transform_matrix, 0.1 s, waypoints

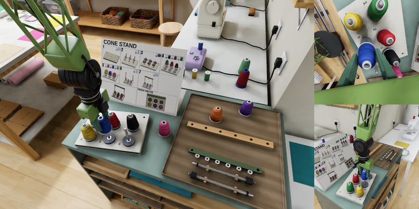R 718 143 125, 0 0 -100, 100 10 0, 46. Camera 435 -260 683, 60 34 -73, 44 -90 -6
matrix: -0.097 0.995 -0.005 0.718 0.995 0.097 0.000 0.143 0.001 -0.005 -1.000 0.125; gripper: 0.046

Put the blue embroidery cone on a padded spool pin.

matrix: -0.095 0.996 0.000 0.718 0.996 0.095 -0.004 0.143 -0.004 -0.001 -1.000 0.114; gripper: 0.037
